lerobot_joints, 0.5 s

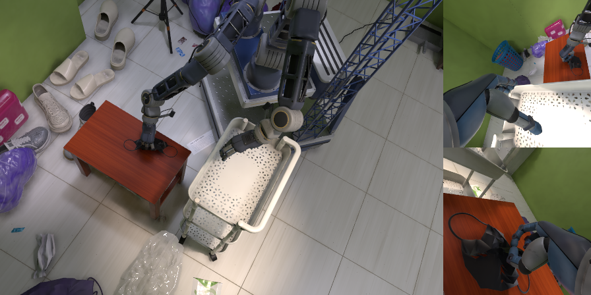R joints -52 81 -33 84 -51 -50 50, 684 235 397, 5 11 -99, 40 91 12, 0, tips 14 29 90, 19 39 91, 5 38 54, -8 36 48. L joints 64 12 -4 115 49 50 -100, 451 482 792, 0 0 -100, -100 0 0, 81, tips 13 10 103, 18 -89 104, 3 -89 105, -11 -90 102. Torso joints 256. Camera 794 877 1842, -25 -35 -90, -95 28 16
{"right_j1.pos": -51.6, "right_j2.pos": 81.3, "right_j3.pos": -33.4, "right_j4.pos": 83.9, "right_j5.pos": -50.6, "right_j6.pos": -50.2, "right_j7.pos": 49.7, "right_grip.pos": 0, "right_thumb_x.pos": 14.2, "right_thumb_y.pos": 29.4, "right_thumb_z.pos": 89.8, "right_index_x.pos": 19.0, "right_index_y.pos": 39.2, "right_index_z.pos": 90.6, "right_middle_x.pos": 5.5, "right_middle_y.pos": 37.7, "right_middle_z.pos": 53.9, "right_ring_x.pos": -8.5, "right_ring_y.pos": 35.7, "right_ring_z.pos": 48.3, "left_j1.pos": 64.4, "left_j2.pos": 11.7, "left_j3.pos": -4.3, "left_j4.pos": 115.1, "left_j5.pos": 48.7, "left_j6.pos": 49.6, "left_j7.pos": -100.0, "left_grip.pos": 100, "left_thumb_x.pos": 12.6, "left_thumb_y.pos": 10.3, "left_thumb_z.pos": 103.3, "left_index_x.pos": 17.8, "left_index_y.pos": -89.0, "left_index_z.pos": 104.3, "left_middle_x.pos": 3.4, "left_middle_y.pos": -89.5, "left_middle_z.pos": 105.3, "left_ring_x.pos": -10.6, "left_ring_y.pos": -90.1, "left_ring_z.pos": 102.1, "t1.pos": 256.4}

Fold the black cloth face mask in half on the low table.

{"right_j1.pos": -51.6, "right_j2.pos": 81.2, "right_j3.pos": -33.6, "right_j4.pos": 85.8, "right_j5.pos": -48.2, "right_j6.pos": -52.4, "right_j7.pos": 47.6, "right_grip.pos": 0, "right_thumb_x.pos": 15.2, "right_thumb_y.pos": 33.3, "right_thumb_z.pos": 88.4, "right_index_x.pos": 16.9, "right_index_y.pos": 36.0, "right_index_z.pos": 88.4, "right_middle_x.pos": 5.5, "right_middle_y.pos": 37.7, "right_middle_z.pos": 53.8, "right_ring_x.pos": -8.4, "right_ring_y.pos": 35.8, "right_ring_z.pos": 48.2, "left_j1.pos": 64.4, "left_j2.pos": 11.7, "left_j3.pos": -4.3, "left_j4.pos": 115.2, "left_j5.pos": 48.8, "left_j6.pos": 49.5, "left_j7.pos": -100.1, "left_grip.pos": 100, "left_thumb_x.pos": 12.6, "left_thumb_y.pos": 10.3, "left_thumb_z.pos": 103.3, "left_index_x.pos": 17.8, "left_index_y.pos": -89.0, "left_index_z.pos": 104.3, "left_middle_x.pos": 3.4, "left_middle_y.pos": -89.5, "left_middle_z.pos": 105.3, "left_ring_x.pos": -10.6, "left_ring_y.pos": -90.1, "left_ring_z.pos": 102.1, "t1.pos": 257.2}
